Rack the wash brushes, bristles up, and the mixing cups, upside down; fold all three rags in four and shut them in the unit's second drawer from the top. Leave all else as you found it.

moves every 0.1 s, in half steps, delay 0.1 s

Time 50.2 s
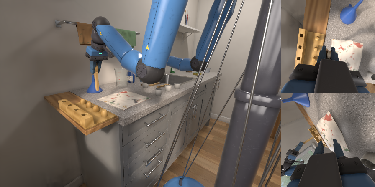C518 R498549478436561453559578521035e586518443 L439530424469591528567500574018e509517363

R513504523532492511500 L476500487
R512502522532492511500 L476500487
R515502522529488508500 L475500485
R521504522525484504500 L475500485
R525506523523480501500 L475500488
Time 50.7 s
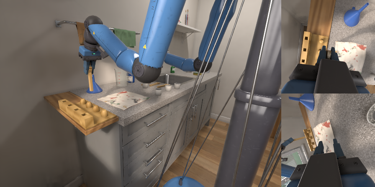C518 R502550485434567467547572551035e589519441 L431530420469591528567499574018e505517363

R528508521520474498500 L473500489
R529508522520472495500 L474502487
R529506522519470493500 L474502487
R529504522517470492500 L474500487
R530504524517470492500 L475500488
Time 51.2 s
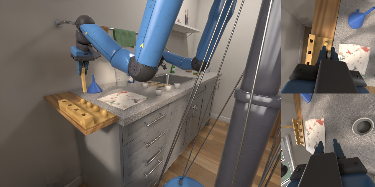C518 R510552491445575464532559574035e586517446 L424531417469591528567499574018e502516363

R530506524517470492500 L475500488
R532508522517470492500 L476498487
R533506524517470492500 L476498487
R532506525517470492500 L478500488
R532504525520472492500 L479502489
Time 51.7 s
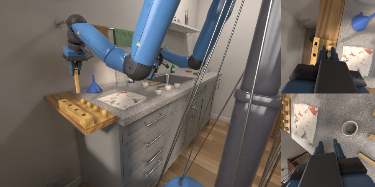C518 R519554498460585464511543589035e584515452 L417531413469591528567500574018e498514363

R532504525520472492500 L479504489
R530504526517470492500 L481502488
R529504525517470492500 L482502490
R529506525517470492500 L482504490
R530506526519470493500 L485504490
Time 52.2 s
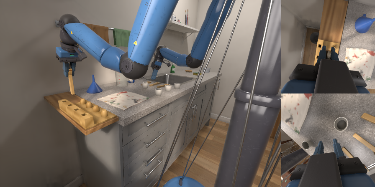C518 R526555504474592470490529595035e582514455 L412532410469591528567499574018e495514363

R533504526519470493500 L486504488
R533504526517470492500 L486506488
R530504526519470491500 L489506491
R530504526520470492500 L489508494
R530504526519470493500 L489508494
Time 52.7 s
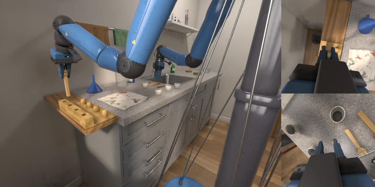C518 R535556512488597481463514592035e582514456 L408534408469591528567499574018e493513362

R529504528517472492500 L490508493
R529508528517472492500 L492508491
R528512526516472493500 L493508493
R522514520514478495500 L495506494
R515512513510486496500 L496504496
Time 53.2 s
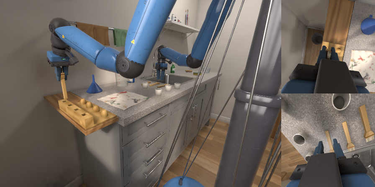C518 R543559520498600496438502578035e584515454 L405536406469591528567500574018e492513361

R510506507506492497500 L499502496
L500502497
R500500500
hold
hold
